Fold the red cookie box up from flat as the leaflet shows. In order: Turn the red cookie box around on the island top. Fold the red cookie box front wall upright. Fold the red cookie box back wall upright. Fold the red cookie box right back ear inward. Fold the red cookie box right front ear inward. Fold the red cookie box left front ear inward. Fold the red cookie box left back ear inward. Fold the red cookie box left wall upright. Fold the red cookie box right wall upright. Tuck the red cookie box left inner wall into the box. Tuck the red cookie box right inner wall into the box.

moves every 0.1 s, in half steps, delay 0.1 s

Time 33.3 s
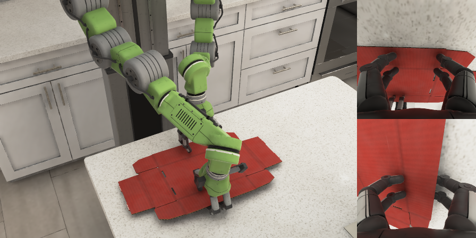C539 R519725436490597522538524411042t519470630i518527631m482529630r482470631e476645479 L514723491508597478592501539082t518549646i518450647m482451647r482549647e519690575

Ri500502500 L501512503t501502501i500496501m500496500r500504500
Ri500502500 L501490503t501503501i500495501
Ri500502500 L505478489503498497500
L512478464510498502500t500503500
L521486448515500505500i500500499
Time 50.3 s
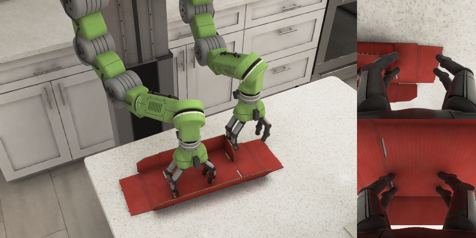C539 R505724450501600499592499539090t518447647i518553646m482553646r482446646e455679506 L551716486502600493593500536077t518548646i518455647m482454647r482548646e525677558

L501476487i500495499m500499500
Rr500502501 L556456488
L581452471i500497500
Rt500499500r500501502 L582460451i500500501m500501500
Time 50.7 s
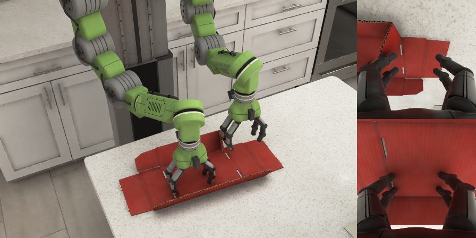C539 R505724450501600499592499539090t518447647i518553646m482553646r482447646e455679506 L549711482503600492593500537080t518547646i518452646m482451646r482548646e526674555

L573470432
Rt501499500r500502502 L562482418
L551494407i500501500
L545500402
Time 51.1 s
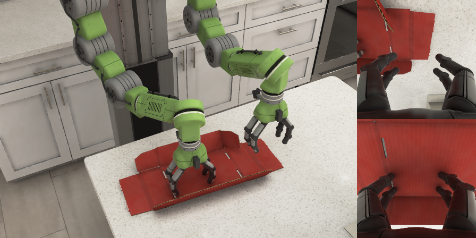C539 R505724450501600499592500539090t518447647i518553646m482553646r482446647e455679506 L565704469502600493593501537080t518547646i518451647m482452646r482548646e535667539

L543502401
L539506406
L527530431
L513554462
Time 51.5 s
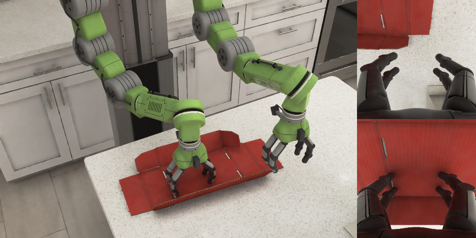C539 R505724450501600499592500539091t519447647i518553646m482553646r482446647e455679506 L574704448502600494593501537079t518547646i518452647m482452646r482548646e543659520

L501560494
L491552520
Rr500503501 L473534558
Ri500503502 L459514585
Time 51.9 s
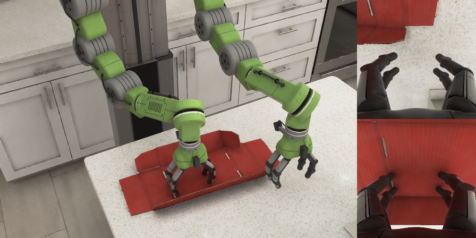C539 R505724450501600499592500539091t519447647i518553646m482553646r482446647e455679506 L576713445502600493593501537079t518547646i518452647m482452646r482548646e543662520

L447504588
L436506577
L430502543
Ri500503501 L428504513
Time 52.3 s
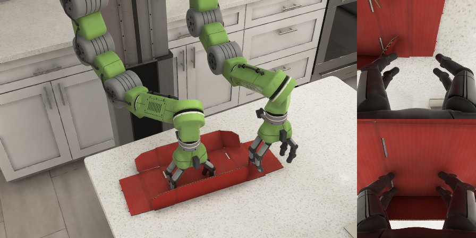C539 R505724450501600499592499539091t519447647i518553647m482553646r482447646e455679506 L564716464503600491593500537079t518547646i518453647m482452646r482548646e534672538

L433504487
L449504477
L499494488m500497500
L546480510m500497500e516496499
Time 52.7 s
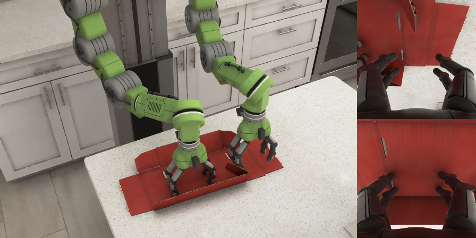C539 R505724450502600499592499539091t519447647i518553647m482553646r482447646e455679506 L552716465503600492593500537079t518547646i518452647m482454647r482548646e529673540

Rt499500500 L554454522e520490500
R498528504t499497500i500505500m500503500r500499501e498512505 L531434523e512472503
R494496504t499496500i500507500m500504500r500498502e498514504 L481436513503500499500e493460506
R485460500t500503500i500500501m500496500r500504501e500514500 L431454502506500501500m500501500e474454508
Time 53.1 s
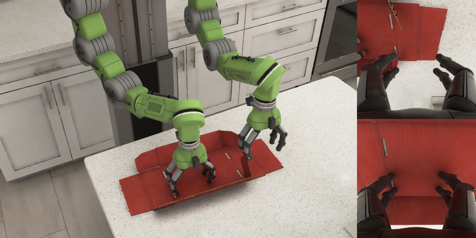C539 R505724450501600499592499539091t519446647i518554647m482553646r482447646e455679506 L558708467503600492593500537079t518547646i518452647m482452647r482548646e532670541

R465428484498500499500t500507500i500496500r500504500e503506493 L404476494e466456507
R441418471496502498500i500490500r500502499 L396492492505500502500
R423432461i500497499m500496500r500503499 L396508492
R414448452497502501500i500497499m500498500 L404520489504500502500
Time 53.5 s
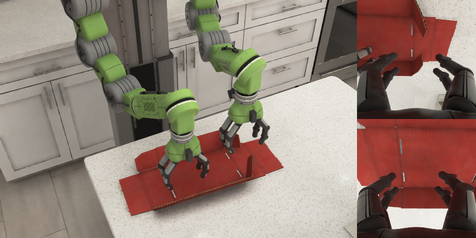C539 R498712446501600498592499538087t518450647i518553647m482550646r482450647e453679504 L542700467502600495593500537079t518547646i518452647m482452647r482548646e526662542

R419468437496500500500i500497500 L434552490505500502500
R429480424496500500500t500498500i500498500m500498500r500502500 L467576491505500504500
R457488410t500508500i500484500m500484500r500516500 L488584497
R484494400496502500500t500501500i500499500m500500501r500501500 L498574499501502503500
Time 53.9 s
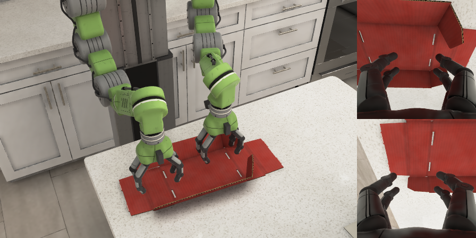C539 R481704433502600496593499538082t518451647i518549647m482548646r482452646e448672498 L527710465501600499593499537079t518547646i518452647m482452647r482548646e521665540

R503504398m500503500r500498500 L501558503
R509516407494500499500 L500544504500500500500
R504550447493500497500r500496500 L500532504
R498578490493502497500 L500526504
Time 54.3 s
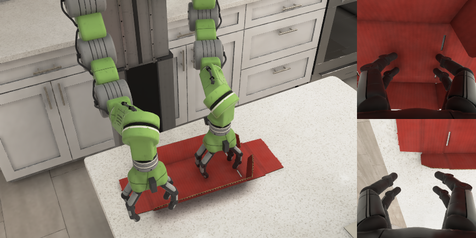C539 R480706411502600495593500537078t518452647i518547647m482547647r482454647e451669482 L526724464500600501593500536079t518547646i518452647m482452647r482548646e521670541

R497560507 L501526507m500499500
R501524503496500500500 Lr500500501
L502526505504500500500t501501500
hold
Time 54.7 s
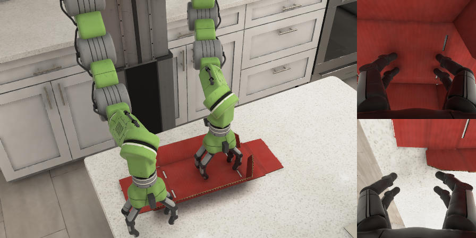C539 R479716410503600492593500537080t518452647i518548647m482548647r482452647e450674483 L526724464500600499593501536079t518548646i518452646m482453646r482548646e522671541

Lt501501501i500499501m500498501r500500502
R502500501
hold
R494500522 Lt499500500
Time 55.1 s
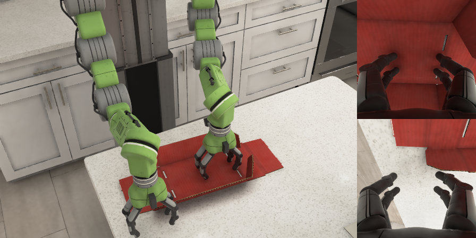C539 R479716410503600492593500537080t518452647i518548647m482548647r482452647e450674484 L526724464500600499593500536080t519548647i518452646m482453646r482548646e522670540

R480500559500502500500
R474502591 Li500499502
R481504608 Lm500498501
R505502599502500501500
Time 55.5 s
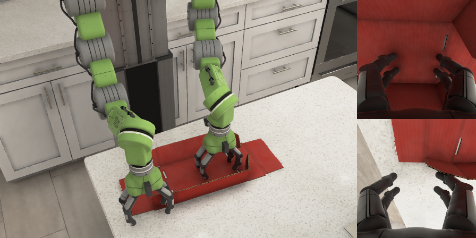C539 R475716421504600491593500536080t518452647i518548647m482548647r482452647e446680493 L526724464500600499593500536080t518548647i518452646m482453646r482548646e522671540

R534500575
R553502548 Lm500497500
R561502526
R529490513 Li500498501r500500502
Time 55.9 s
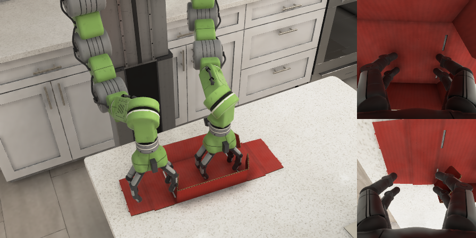C539 R480716438504599491594500535080t518452647i518548647m482546647r482452647e445684506 L526724464500600499593501536080t518548647i518452647m482453647r482548646e522670540

R469464506m500503500
R427452515 L499528506m500498500
R417452537m500501500
R425464558 Lm500499500r500501501
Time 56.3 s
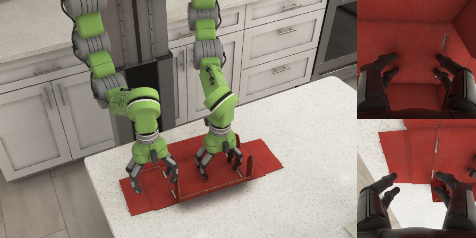C539 R477709441504600491593500536080t518452647i518548647m482548647r482452647e443680508 L526724464500600499593500536080t518548647i518452647m482451647r482547647e522670540

R436478577 Lr500501501
R447490588
R453498593
R456504596 Lm500500499
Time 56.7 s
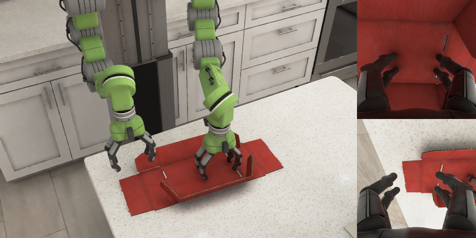C539 R462703457504599490593499536080t518452647i518548647m482548647r482452647e433676525 L526724464500600499593500536079t518548647i518453647m482451647r482548647e522670540

R459506595 Li500497501m500501500
R468520580
R479544552 Lm500501500
R494558517
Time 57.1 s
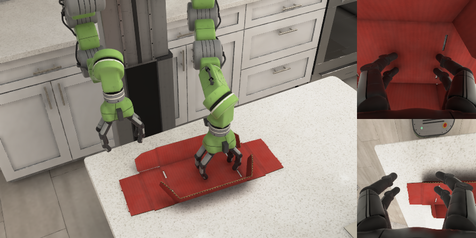C539 R453705477504599490593500535080t518452647i518548647m482548647r482452647e425677546 L526724464500600499593500536079t518548647i518453647m482451647r482548647e522670540

R505558489
R517542457
R533520423
R542504414 Li500496500
